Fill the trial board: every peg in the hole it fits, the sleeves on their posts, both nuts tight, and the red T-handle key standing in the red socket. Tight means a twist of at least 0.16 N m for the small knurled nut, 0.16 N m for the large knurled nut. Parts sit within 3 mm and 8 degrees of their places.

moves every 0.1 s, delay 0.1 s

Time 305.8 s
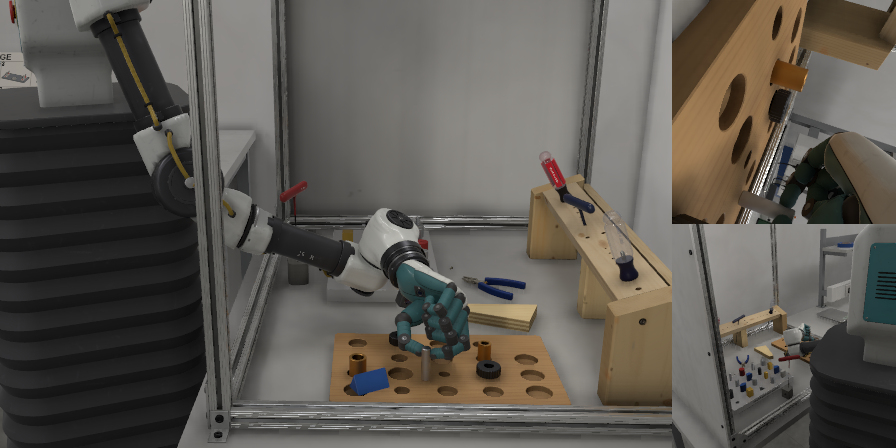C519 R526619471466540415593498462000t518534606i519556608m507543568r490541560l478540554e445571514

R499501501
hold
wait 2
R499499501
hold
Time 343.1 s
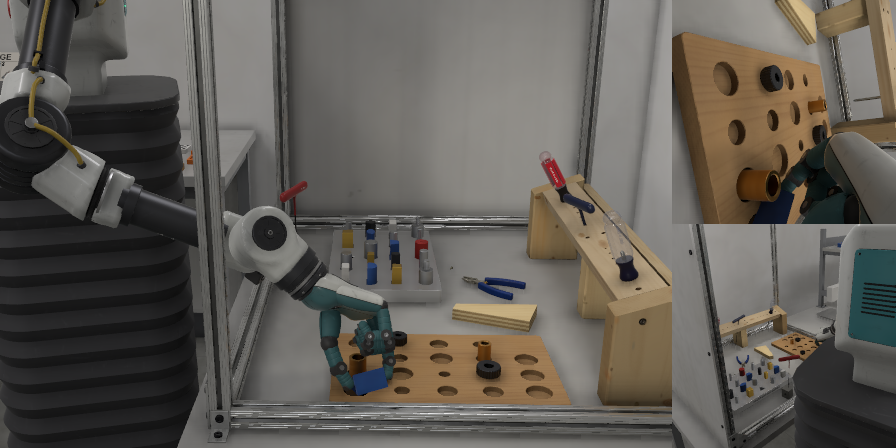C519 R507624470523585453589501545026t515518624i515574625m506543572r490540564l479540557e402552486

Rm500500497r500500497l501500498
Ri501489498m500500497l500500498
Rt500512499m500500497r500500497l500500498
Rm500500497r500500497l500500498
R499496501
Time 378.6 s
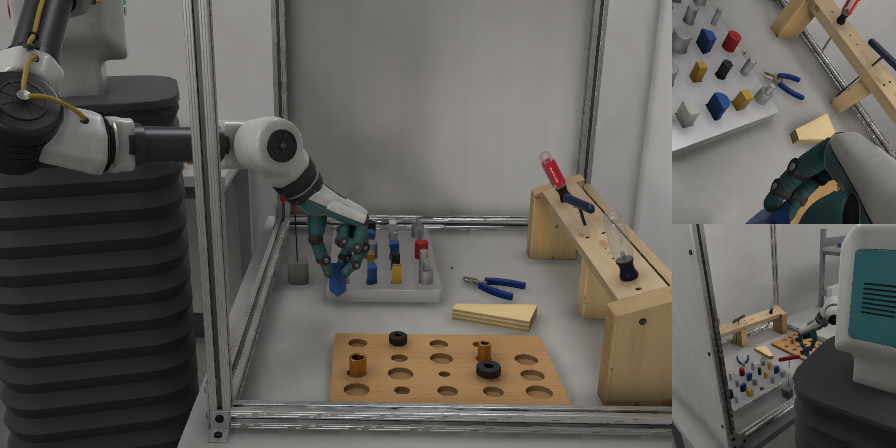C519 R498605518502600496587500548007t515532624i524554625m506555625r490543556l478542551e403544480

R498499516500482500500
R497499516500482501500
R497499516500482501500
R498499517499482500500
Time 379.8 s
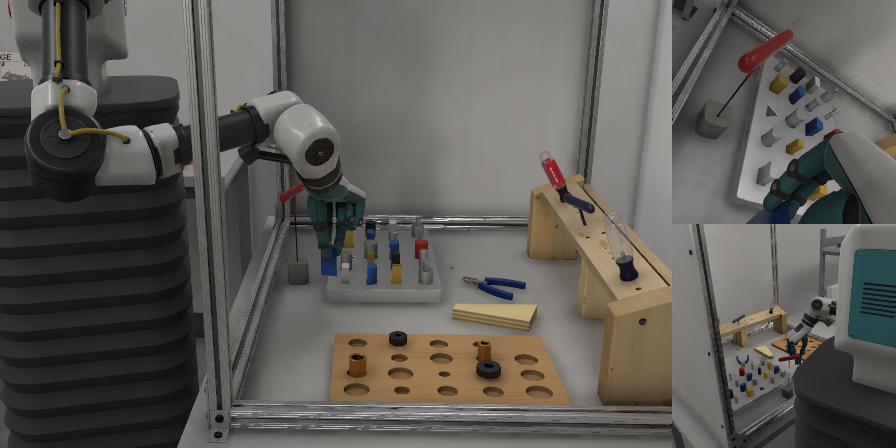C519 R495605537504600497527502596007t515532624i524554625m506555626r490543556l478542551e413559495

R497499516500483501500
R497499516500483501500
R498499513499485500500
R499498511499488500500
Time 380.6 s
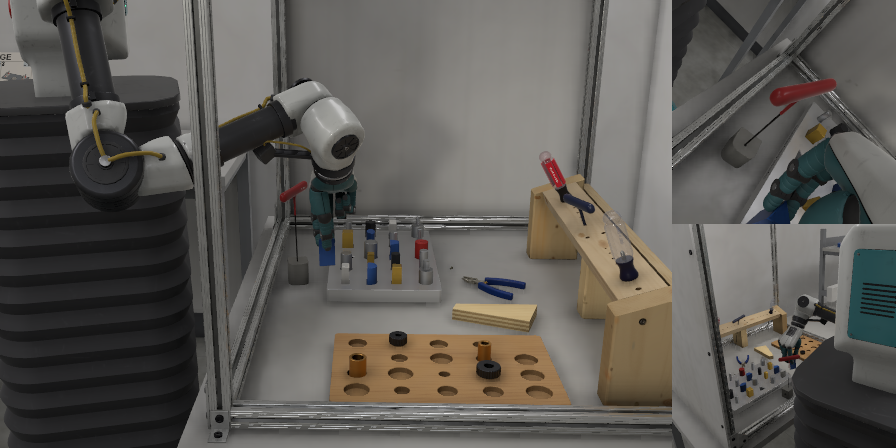C519 R494605547505600498491503600007t515533624i524554625m506555626r490543556l478542551e420566509

hold
B500500504
B499499516
B499498533
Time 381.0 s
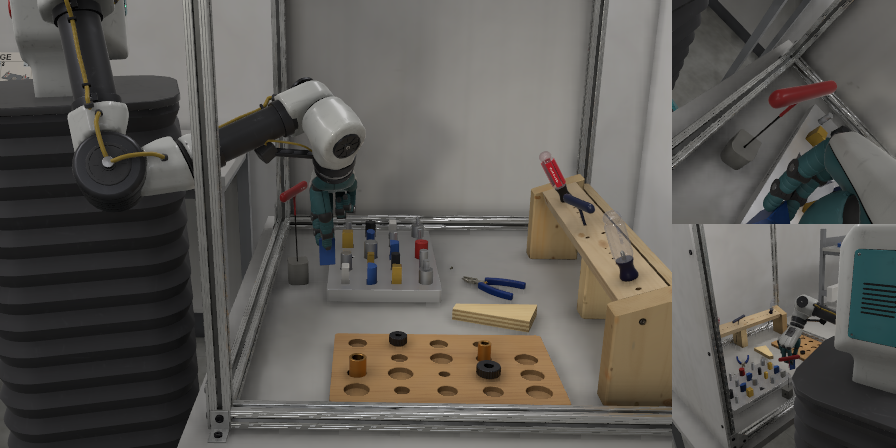C519 R494605549505600498489503599007t515533624i524554625m506555626r490543556l478542551e422566509

B498496549
Rt500511497m500493496 B498495560
B498495566
B498496566
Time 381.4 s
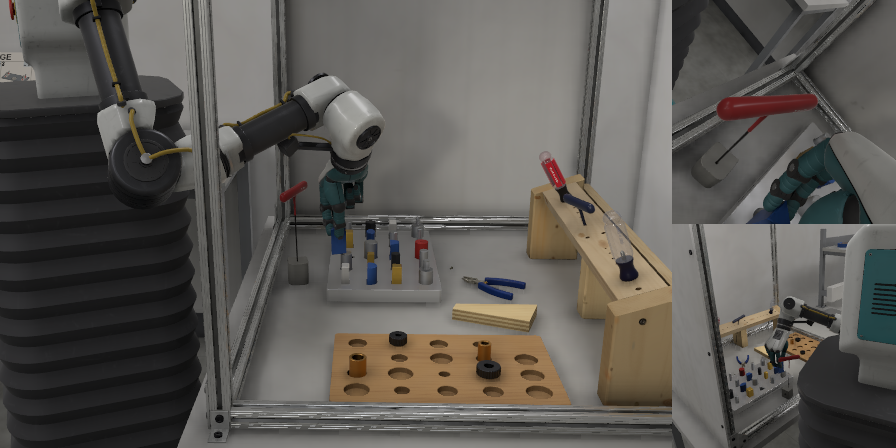C519 R499605564505600498473503596007t515533624i524554625m507555625r490543556l478542551e435566513

B498496562
B498496553
B499497539
R499498500500499500500 B499499521
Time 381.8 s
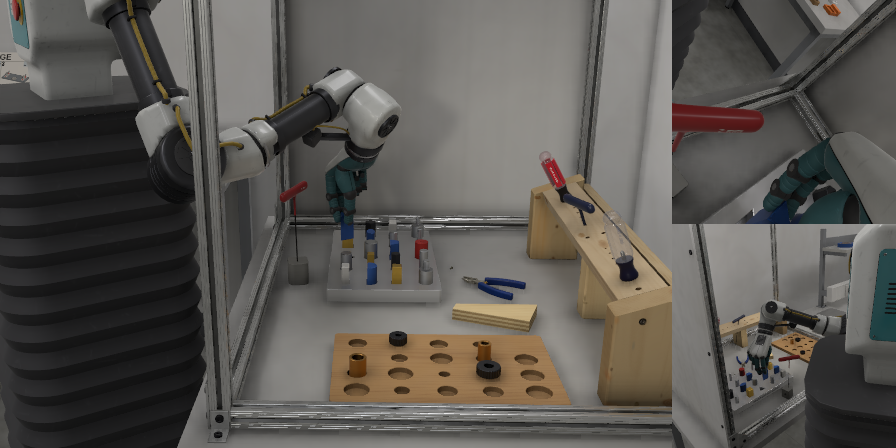C519 R502605580505600499458503591007t515533624i524554625m507555625r490543556l478542551e446566519

hold
hold
R499499501
hold
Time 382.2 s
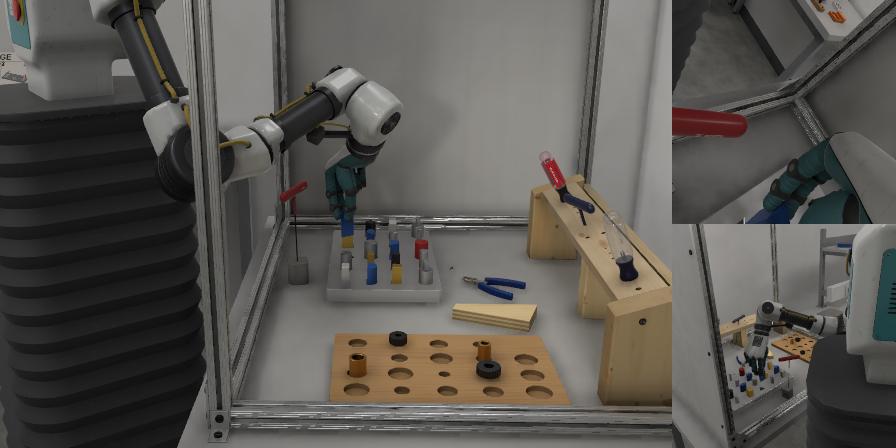C519 R502605581505600499456503590007t515533624i524554625m507555625r490543556l478542551e447566520

hold
hold
R501503500501502500500
R501507500502503501500
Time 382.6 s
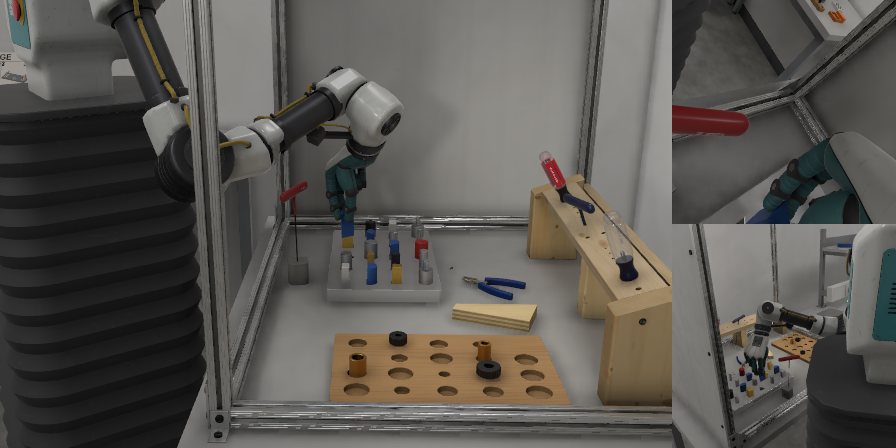C519 R502606581505600500457502590007t515533624i524554625m507555625r490543556l478542551e446566520

R501509500502503501500
R501510500501503500500
R500510501
R500510501
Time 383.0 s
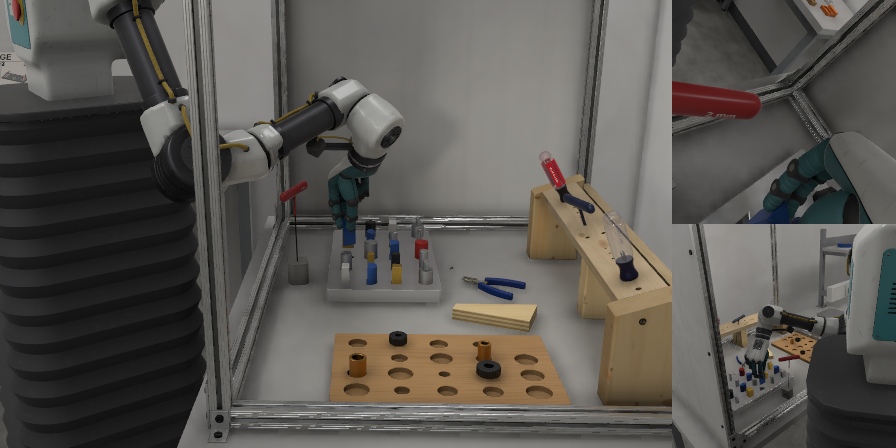C519 R503611581504600501460500592007t515533624i524554625m507555625r490543556l478542551e445567520

R500509501500500500500
R499508501
R499504501
hold
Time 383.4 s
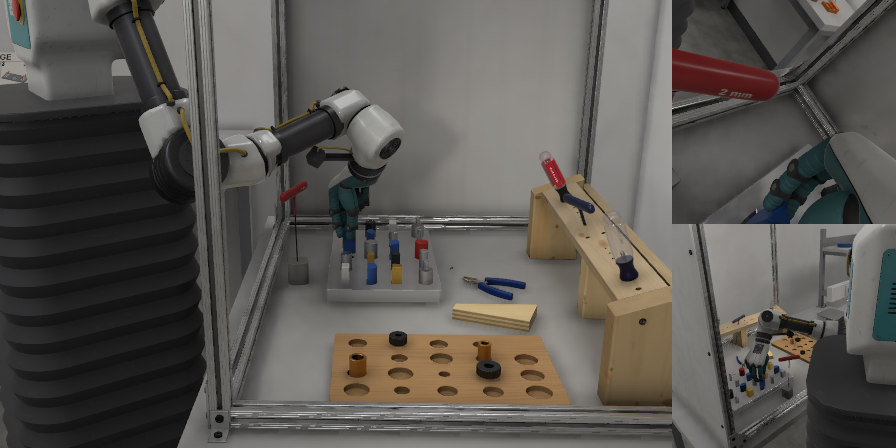C519 R503614581504600501460500592007t515533624i524554625m507555625r490543556l478542551e444568521

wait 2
R499500501
R499502501501500500500
R499502501
R499502501
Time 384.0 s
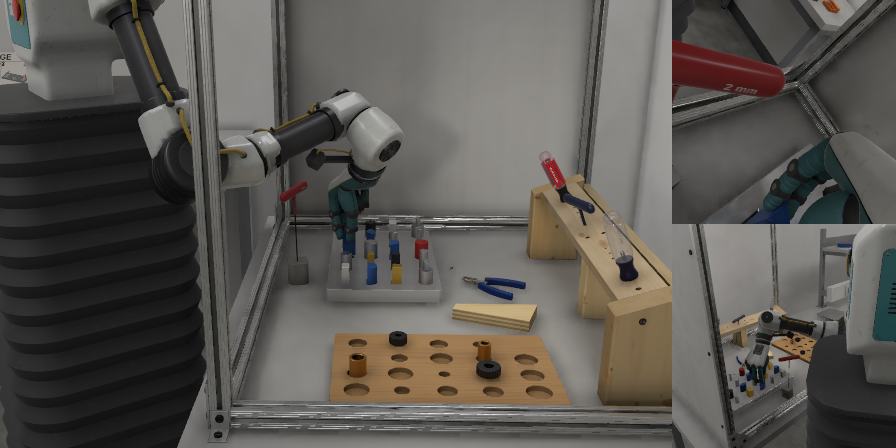C519 R503615581504600502460500592007t515533624i524554625m507555625r490543556l478542551e444568521

R500503502
R500504502
R500504501
R499505500
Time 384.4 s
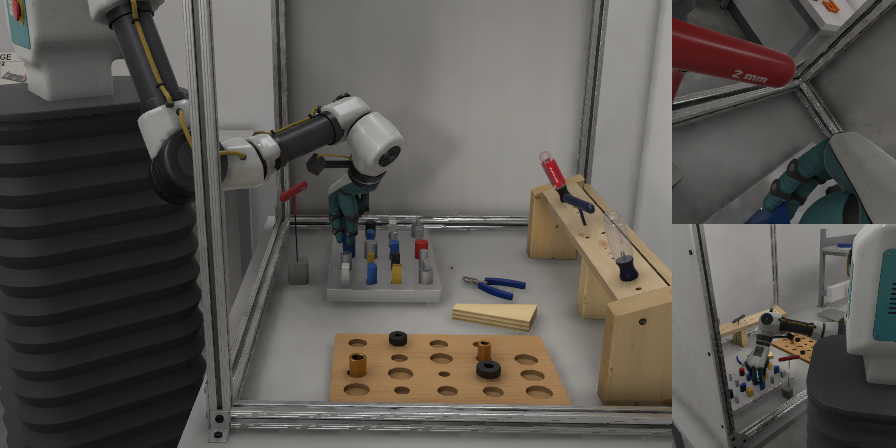C519 R503617581504600502460499592007t515533624i524554625m507555625r490543556l478542551e444568522

R499505500
R499505501
hold
hold
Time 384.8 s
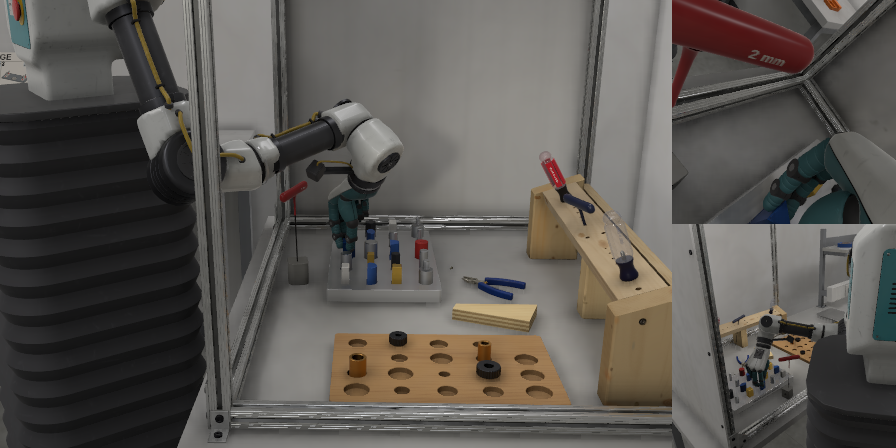C519 R503620581504600502460499592007t515533624i524554625m507555625r490543556l478542551e443569523

R500499500
hold
Rt501508498i499497499m499494497
Rt500503499i500499500m500498499
Rt500499500i500501500m500501500
Rt500497500i500503500m500503500
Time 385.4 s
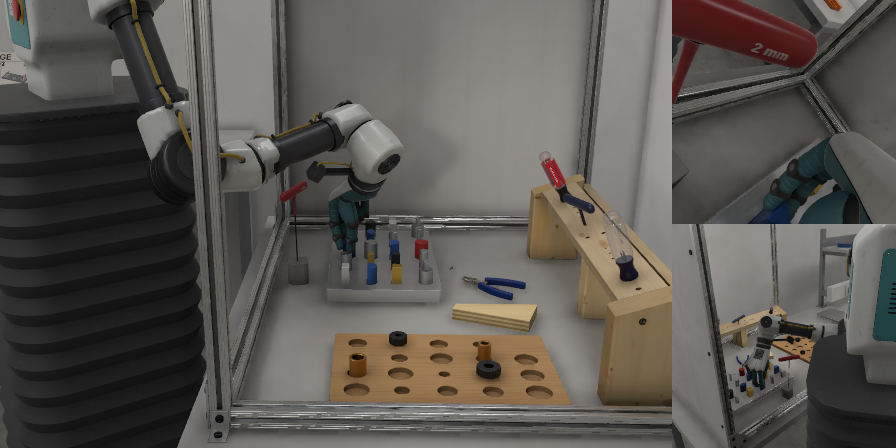C519 R503620581504600502460499592009t515532624i525555626m507556625r490543556l478542551e443569523

Rt500495500i500505500m500505500
Rt500493500i500512500m500510500r500498504l500498504
R499499501t500497500i499512499m500510500l500499503
Rt500501500i499507500m500505500r500498507l501498506
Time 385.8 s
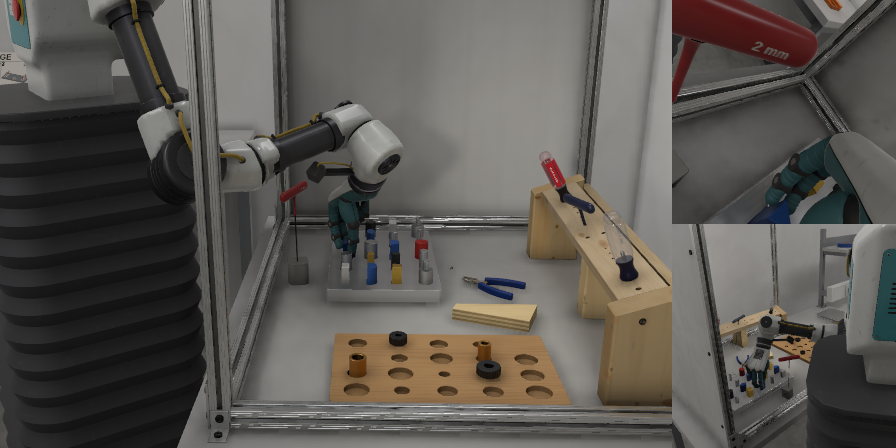C519 R503620581504600502460499592024t514526624i525565625m507565625r490541559l478540553e443569523

Ri499501500r500500504l500499503
Ri500498500r500500504l500500503
Ri500498500m500499500l500500502
Rr500500502
Rr500499502l501499502
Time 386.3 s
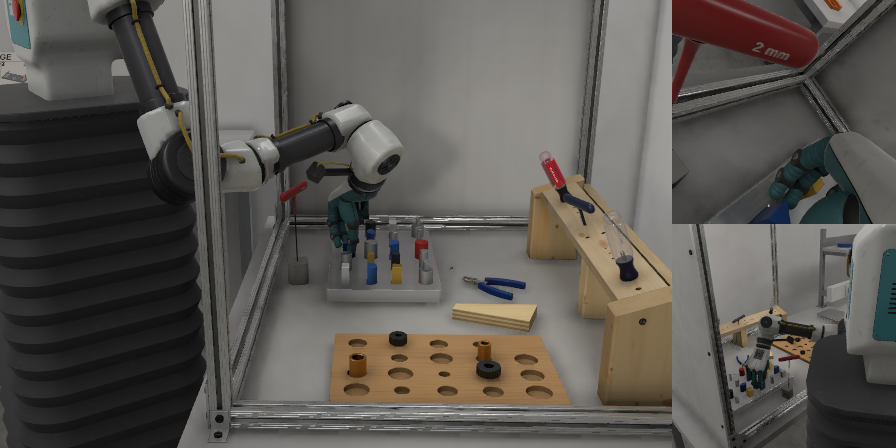C519 R503620581504600502460499592022t515528624i524566625m507566625r490541564l478540558e443569523

R499497501
R500492501
R500485501
R500476500
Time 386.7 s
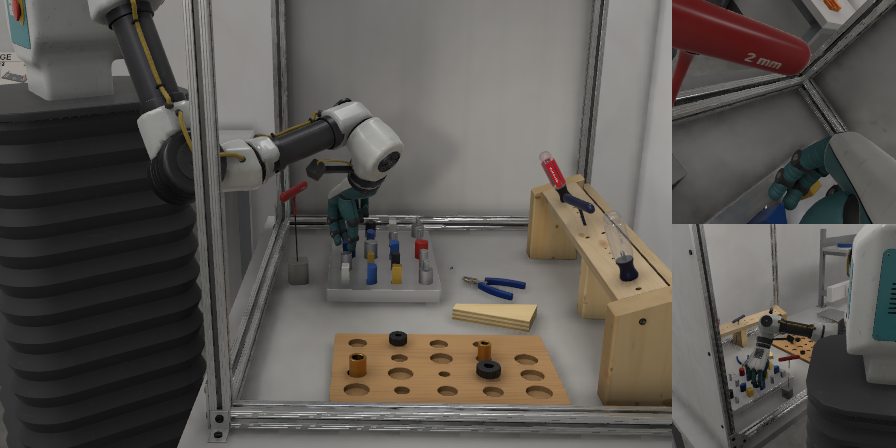C519 R503617581504600502460499592022t515528624i524565625m507566625r490540566l479539559e444568522

R500472499500501500500
R504477495500506501500
R509485491500510501500
R514493488500514500500
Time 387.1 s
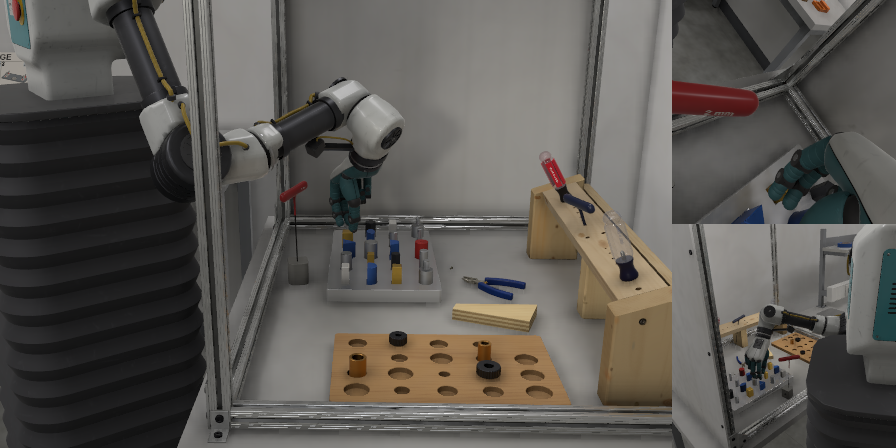C519 R505608579504600502468499595022t515528624i524565625m507566625r490540566l479539559e447564515

R516498486500517500500
R517501484500518501500
R518500483500518500500
R518500483500518500500
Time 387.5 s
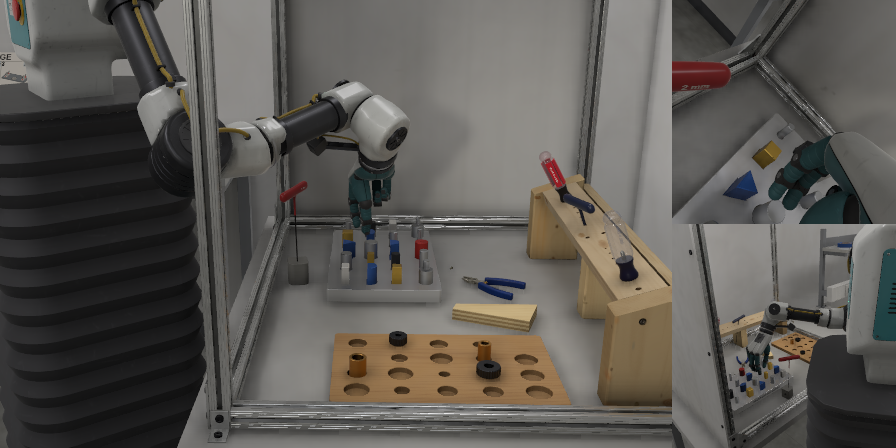C519 R512608572503600501492499600022t515528624i524565625m507566625r490540566l479539559e448558506

R518500484501518500500
R518500484501518500500
R517500484500518500500
R517500484500518500500
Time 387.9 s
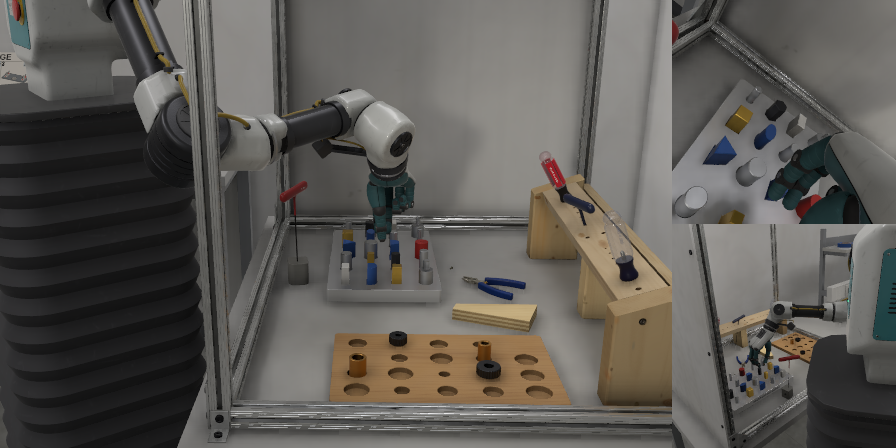C519 R520609565503600501519498598022t515528624i524565625m507566625r490540566l479539559e448553499

R517500484500518500500
R518500484500519500500
R518500484500518500500
R518500484500518500500
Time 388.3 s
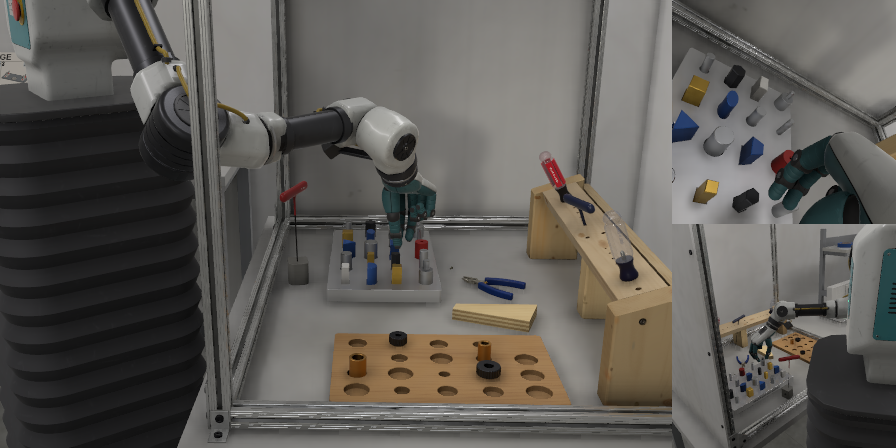C519 R527609557502600501544498590022t515528624i524565625m507566625r490540566l479539559e448550496

R517500484500518500500
R517500483499519500500
R517500484499518500500
R518500484500518500500
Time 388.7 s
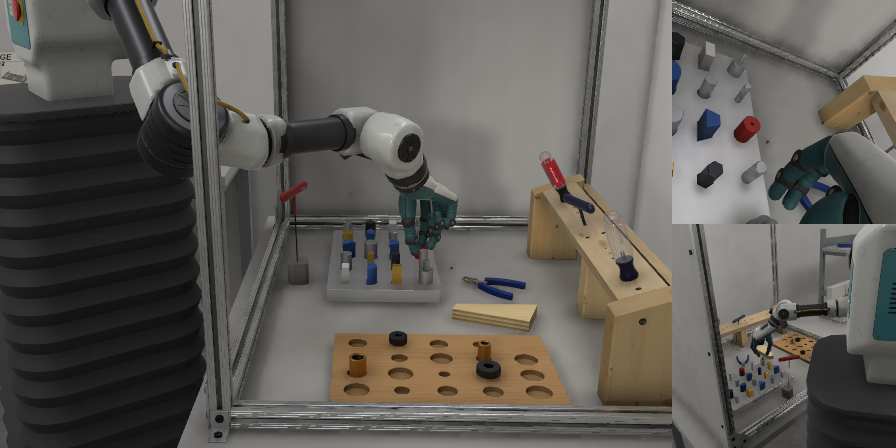C519 R535610550502600500567499575022t515528624i524565625m507566625r490540566l479539559e448549495

R519500484500518500500
R518500483500518500500
R517500484500518500500
R518500484500518500500
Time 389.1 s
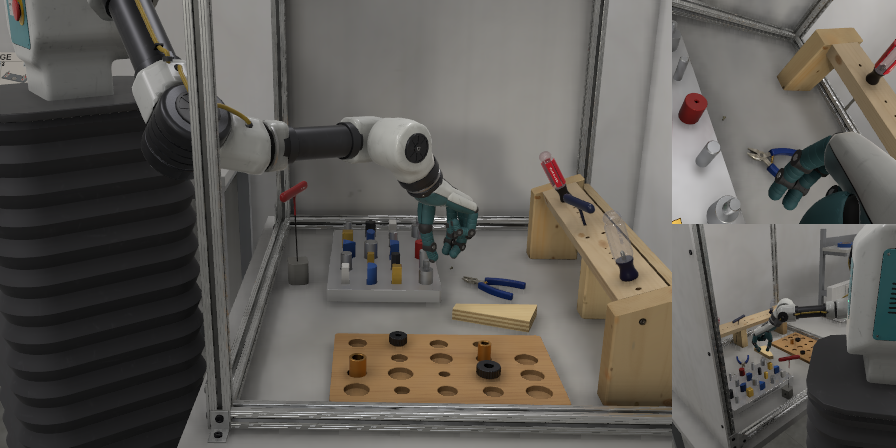C519 R542610542501600500584499555022t515528624i524565625m507566625r490540566l479539559e449550497

R518500483500518500500
R518500483499518500500
R518500484499518500500
R517500485500518500500
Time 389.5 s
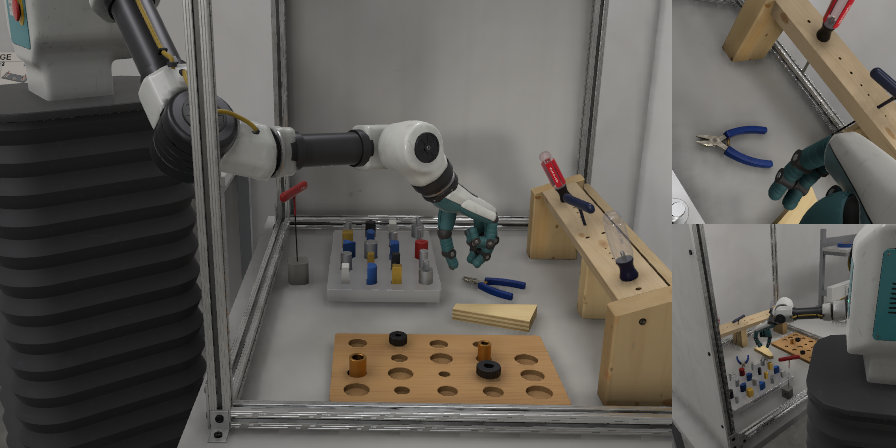C519 R550611535500600500595500531022t515528624i524565625m507566625r490540566l479539559e451553501

R518500484500519500500
R518500484500518500500
R517500484500517500500
R514499486499515500500
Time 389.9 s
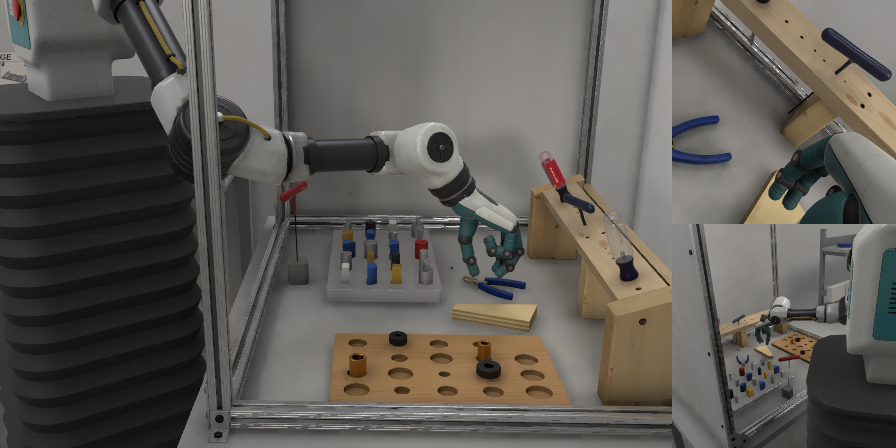C519 R558612528500600501600500505022t515528624i524565625m507566625r490540566l479539559e455555507

R511499489499513500500
R508499492500510500500
R506499494500507500500
hold
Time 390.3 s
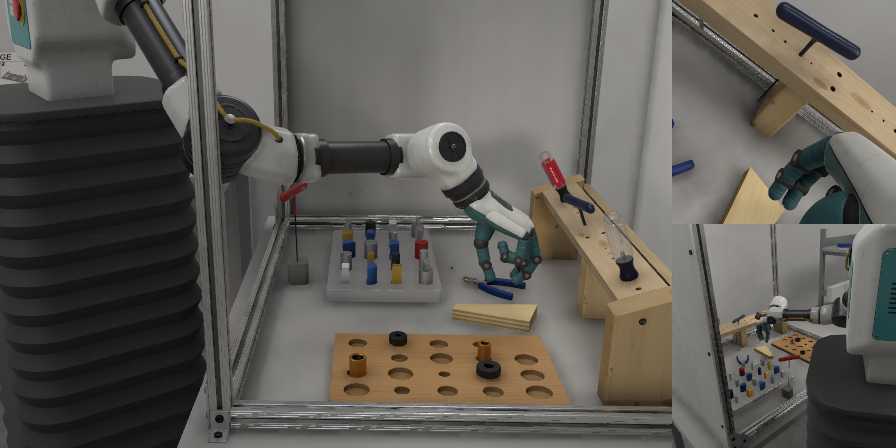C519 R562612523500600501599500489022t515528624i524565625m507566625r490540566l479539559e458556511

hold
hold
B500499495
B498497481
B497494463
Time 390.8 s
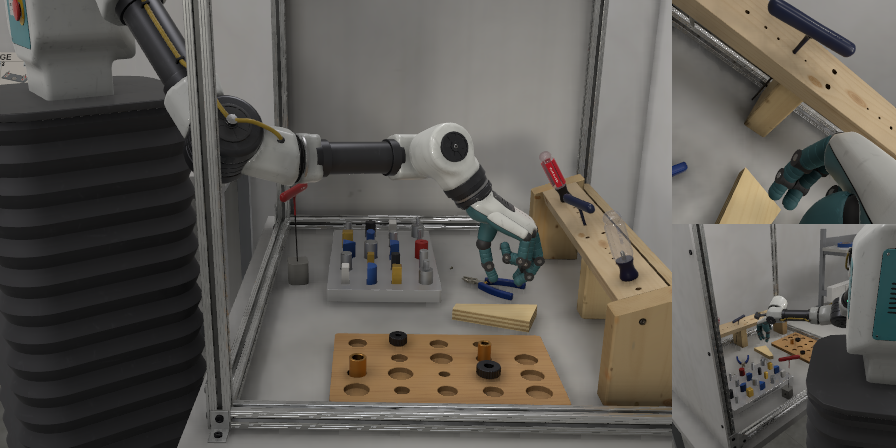C519 R562612521500600501599500488022t515528624i524565625m507566625r490540566l479539559e457556509

B496492450
B495491447
B496492454
B497495470
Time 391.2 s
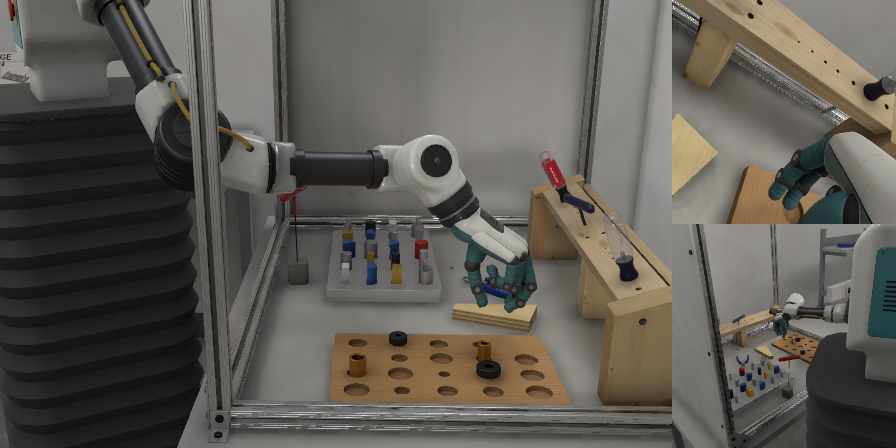C519 R551612493500600501597500474022t515528624i524565625m507566625r490540566l479539559e445556497

hold
hold
hold
hold
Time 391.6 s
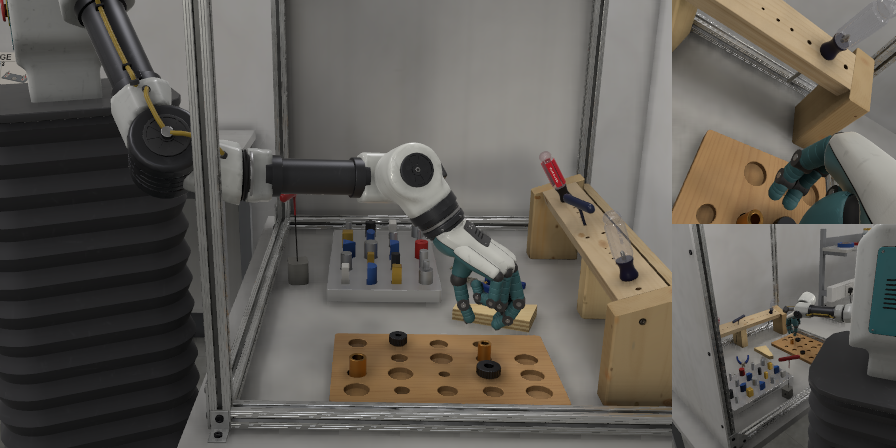C519 R547612487500600501596500470022t515528624i524565625m507566625r490540566l479539559e443556495

hold
hold
hold
hold
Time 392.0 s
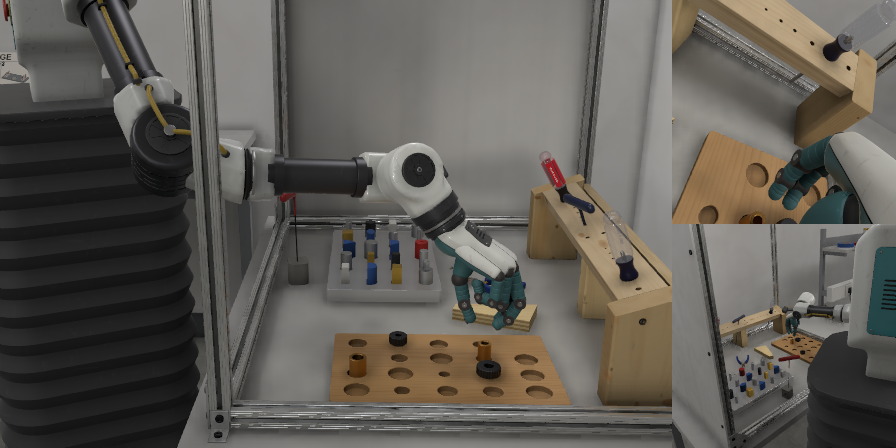C519 R548612487500600501596500470022t515528624i524565625m507566625r490540566l479539559e443556495

R500504501t500496500i500504500m500503500
R501510501m500504500
R502514501499500500500
R502513501
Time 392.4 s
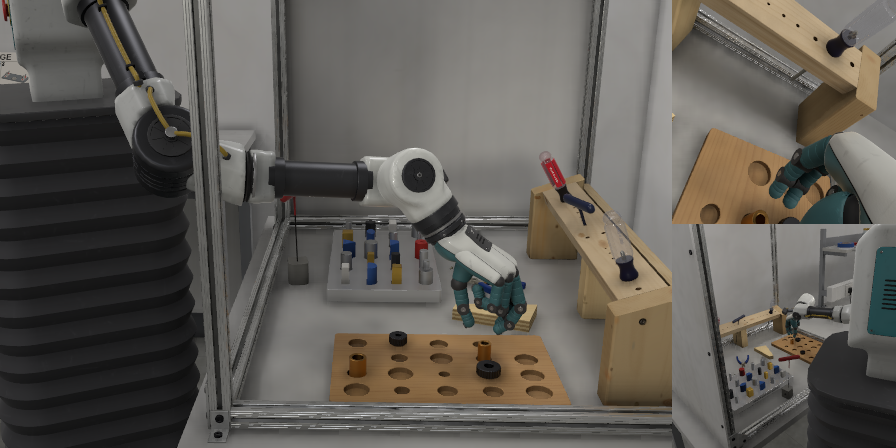C519 R548615487500600501596500470029t514525624i524569625m507569625r490540566l479539559e445557498

R500512502t501499500
R499509501
R499509501
R499508500
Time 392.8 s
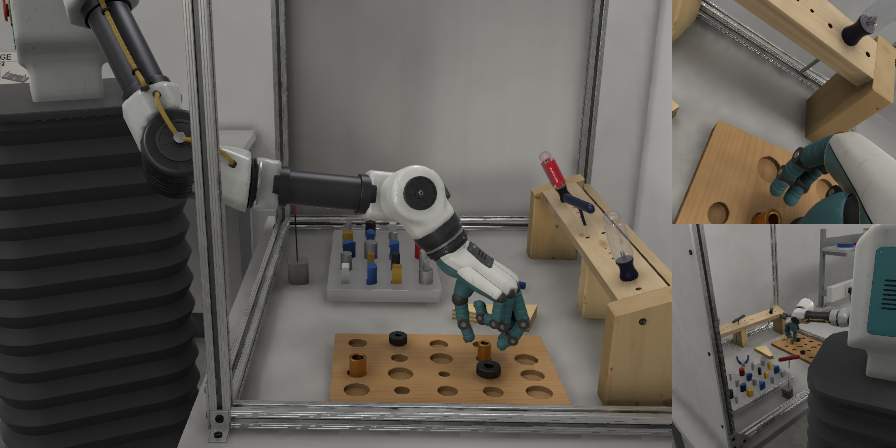C519 R548621487500600500596500471030t515524624i524569625m507570625r490540566l479539559e446559501

R499504501
R499500501
hold
hold
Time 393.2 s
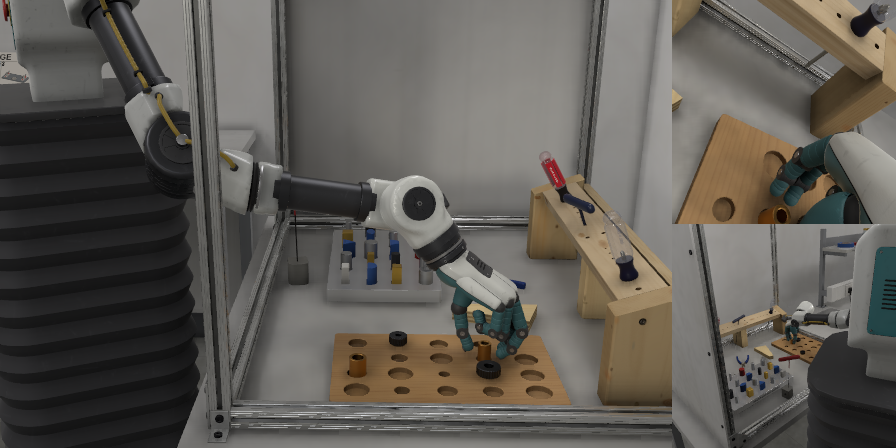C519 R548623487500600500596500471030t515524624i524569625m507570625r490540566l479539559e446559502

hold
Rt500505500i500495500m500495500
hold
Rt500505500i500495500m500495500
Rt500504500i500494500m500495500
Rt500504500i500495500m500495500
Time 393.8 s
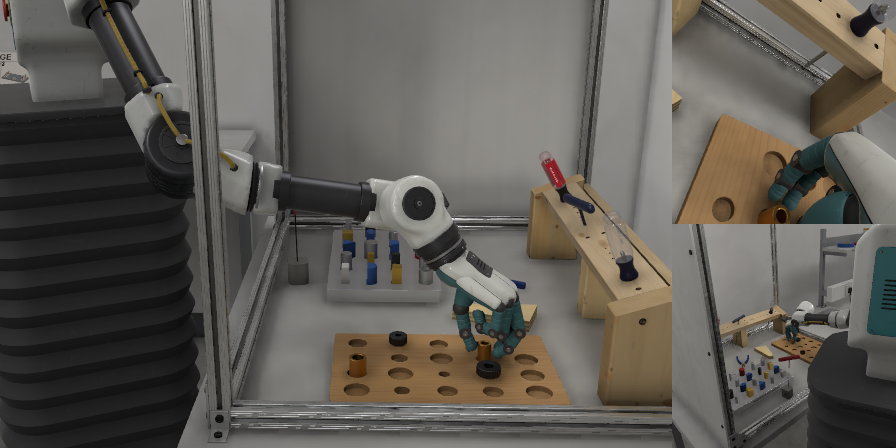C519 R548623487500600500596500471019t515529624i524563626m507564625r490540566l479539559e446559502

Rt500504500i500494500m500495500
Rt500504500i500494500m500494500
Rt500499500i500494500m500499500
Rt500504499i499498499m499498499
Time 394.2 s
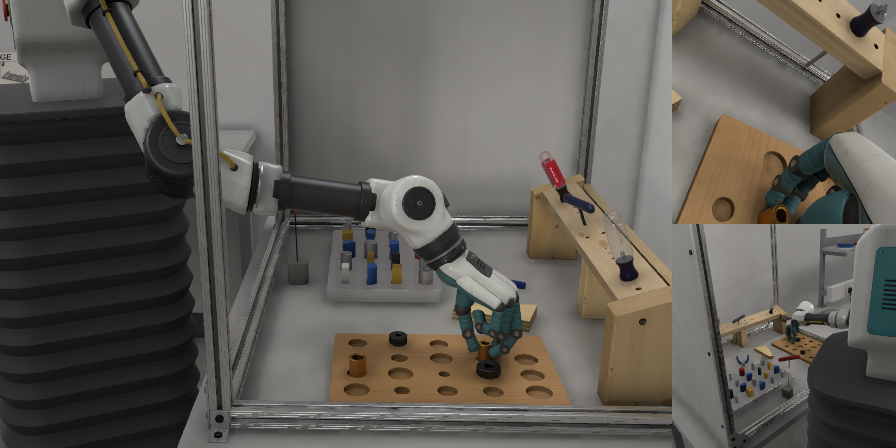C519 R549623487500600500596500471012t515531625i524557626m507559626r490540566l479539559e446559502

Rt500510497i499497498m499496498r500501498l500500499
Rt501515495i499497497m499495497r500500497l500500497
Rt501511497i499496499m500496498l501500497
Ri499495499m500494498r500500497
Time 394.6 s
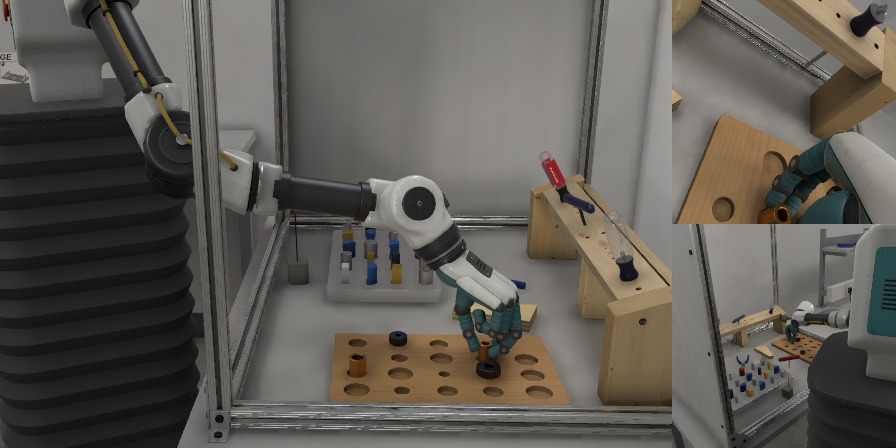C519 R548623487500600500596500470010t515534624i524558625m506559625r490540563l479539557e446559502

Rr500500497l501501498
Ri499494498l500500498
Rt501511497m500494497r500500497l500500498
Rl500500498
Rr500501497l500501498
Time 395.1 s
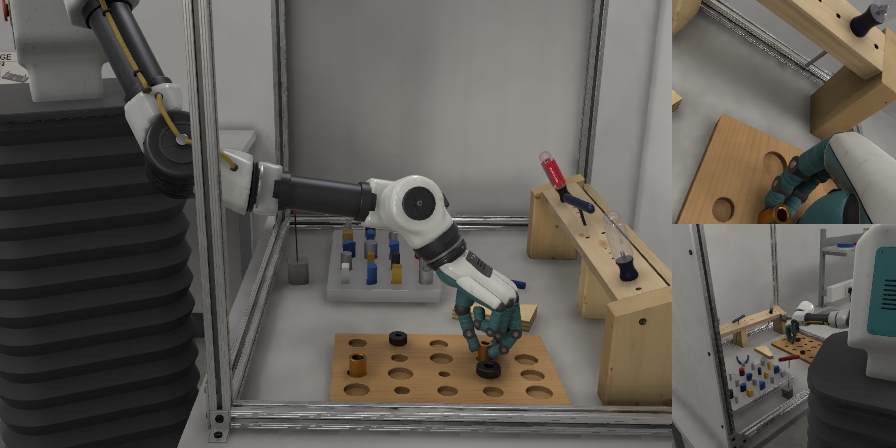C519 R548623487500600500596500470010t515533624i524557625m506559625r490540559l479539554e446559502

R499495501t501512496l500501498
R499492501
R500489501t501513496i498494498r499501498l500501499
R499489500l500501499
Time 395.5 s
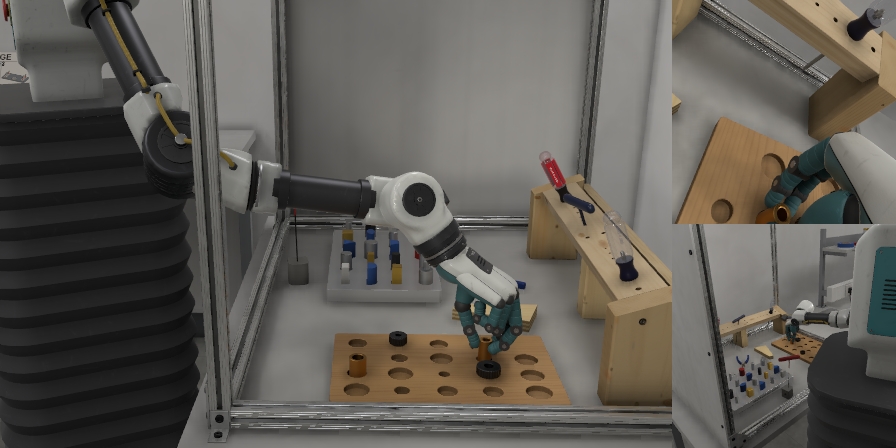C519 R549621488500600500596500470010t516533624i524557626m506559625r490541557l479540552e445559501

R499487500
R499486501m500493497r500502499l500501499
R499486501t500513496i499493497
R499488501
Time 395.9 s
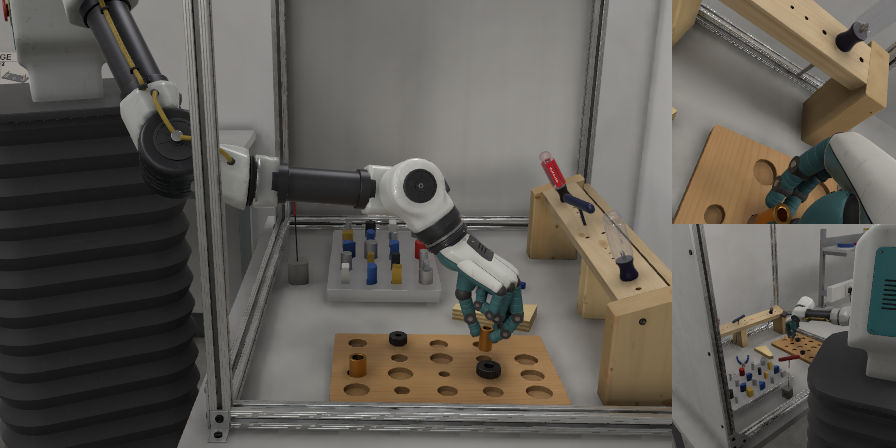C519 R548616487500600500596500470010t516533624i524557625m506559625r490543556l478542551e445557498

R500491501t500514496
hold
hold
hold
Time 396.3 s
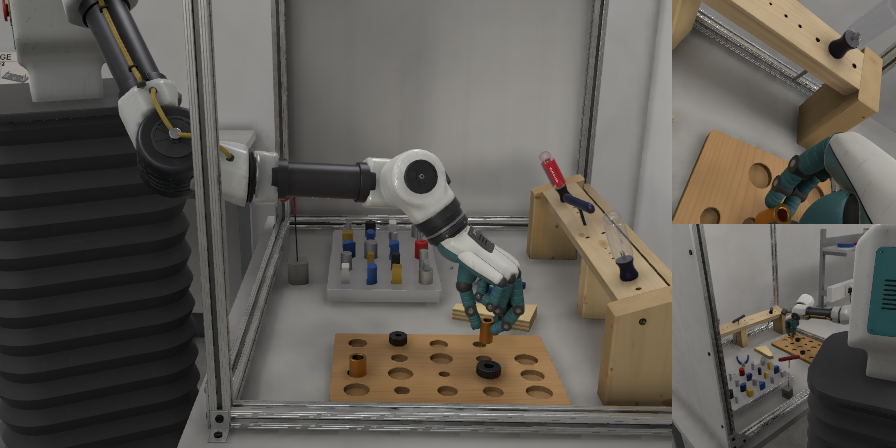C519 R549614487500600500596500470010t515533624i524557625m506559625r490543556l478542551e445557498

R499491501
R499483501
R498476505500497500500
R497476511500494500500
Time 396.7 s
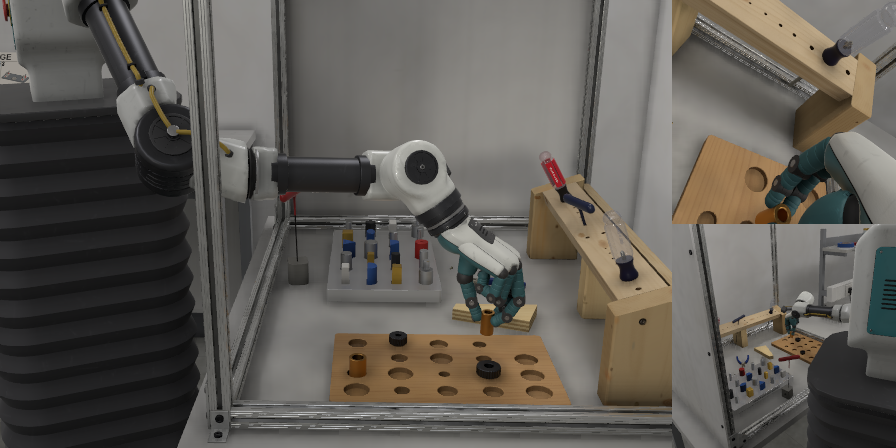C519 R549609488500600500596500472010t515533624i524557625m506559625r490543556l478542551e444555495

R497483521500490500500
R496492528500487500500
R495498533500484500500
R495499536500482500500
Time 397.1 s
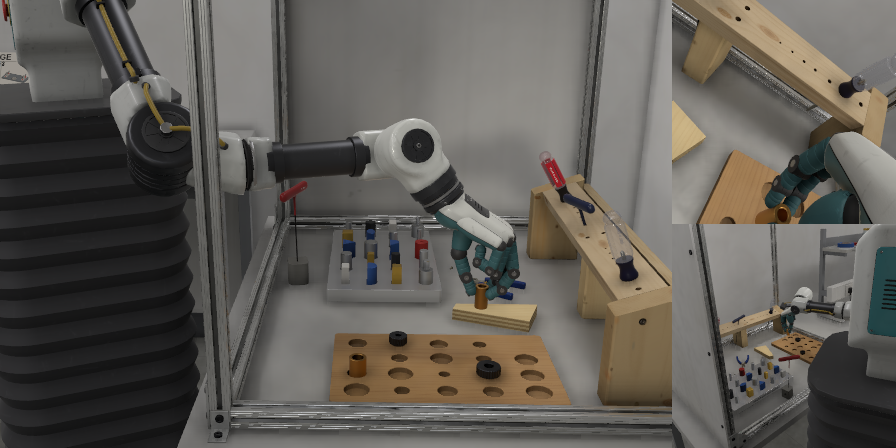C519 R547605499500600500599500489010t515533624i524557625m506559625r490543556l478542551e442555494

R494498537500482500500
R494498537501482500500
R495498538501482500500
R496499538500482500500t502514496
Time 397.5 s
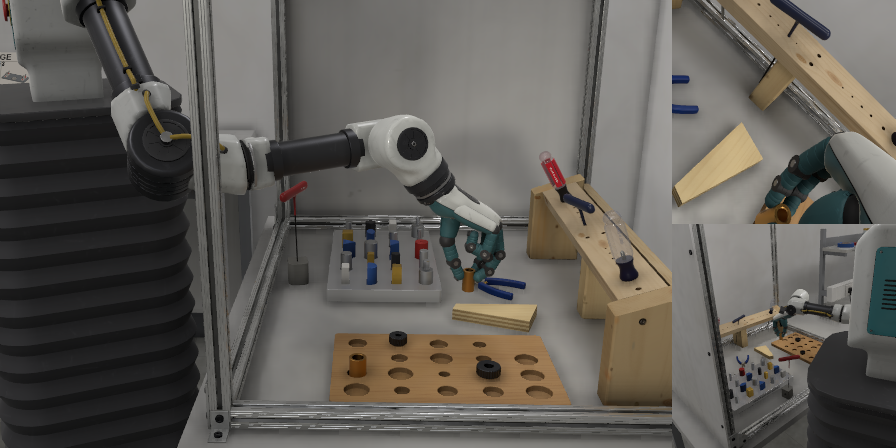C519 R545605514500600500599500516010t515533624i524557625m506559625r490543556l478542551e442559498

R496498538500482500500
R495498538500482500500
R495498538500482500500
R494498537500482500500
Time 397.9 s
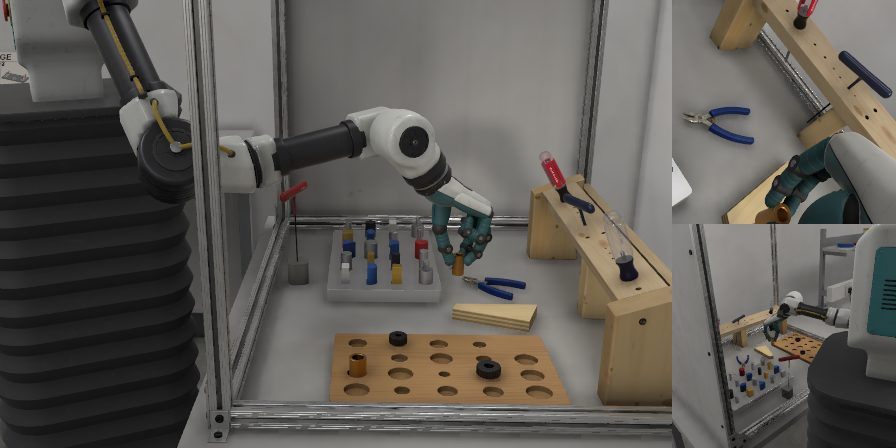C519 R544605530500600500591500541010t515533624i524557625m506559625r490543556l478542551e444562506

R494498536500482500500
R495498537501482501500
R495498537501482501500
R495497537500482500500
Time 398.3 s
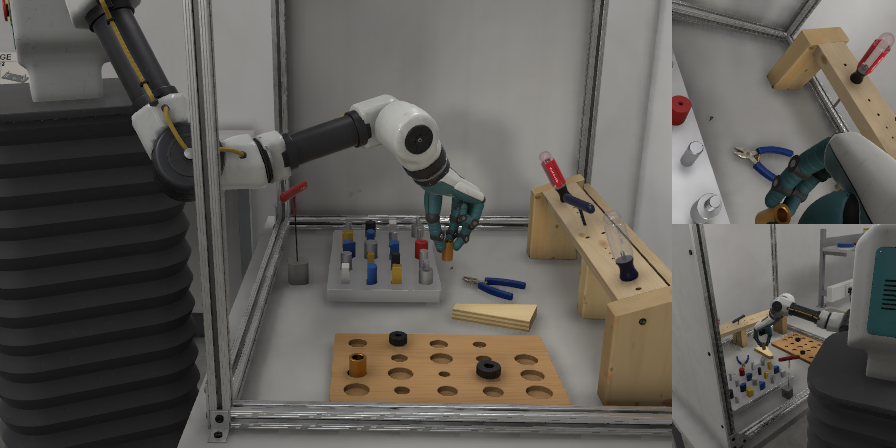C519 R542605545500600500577500564010t516534624i524557625m506559625r490543556l478542551e447565515

R495497537500482500500
R495497538500482500500
R495498537500482500500
R495498538500482500500
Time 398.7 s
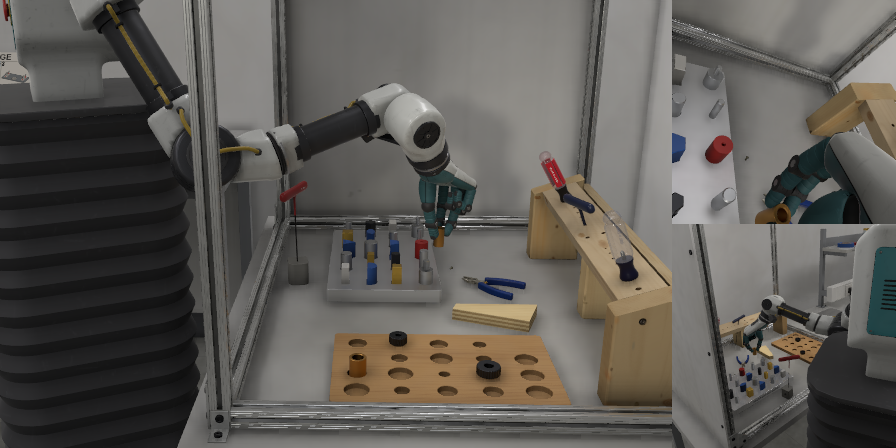C519 R541605561500600500557500582010t516534624i524557625m506559625r490543556l478542551e451566527

R495499537501482500500
R495499537501482500500
R494498536500482500500
R494498536500482500500
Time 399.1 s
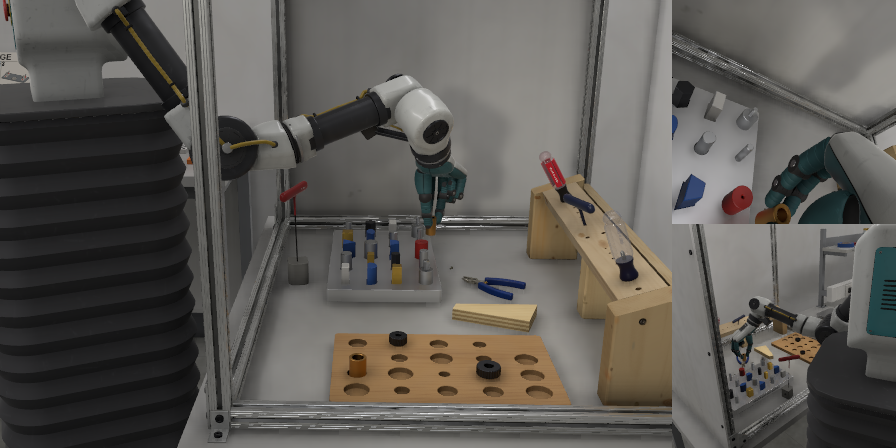C519 R539605576500600500534500594010t516534624i524557625m506559625r490543556l478542551e456564539

R494498536500482500500
R494498534500483500500
R495497529500486500500
R496499522500489500500
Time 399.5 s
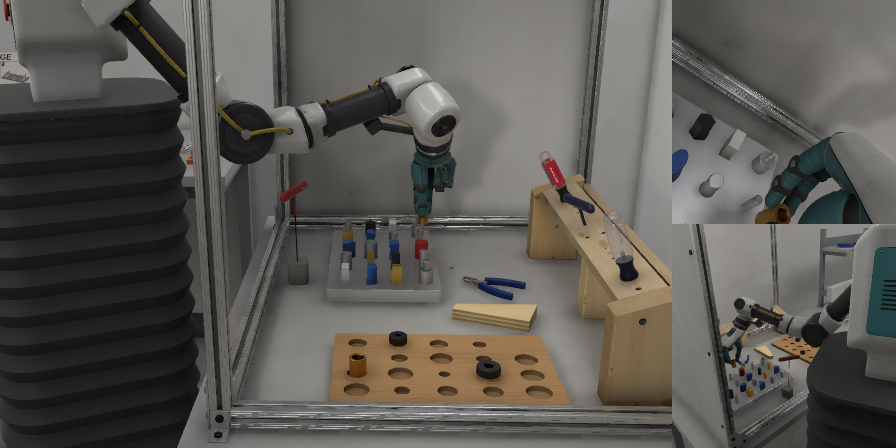C519 R537605590500600500510500599010t516534624i524557625m506559625r490543556l478542551e461560551

R498503514500493499500
R498507506
R498505502
hold
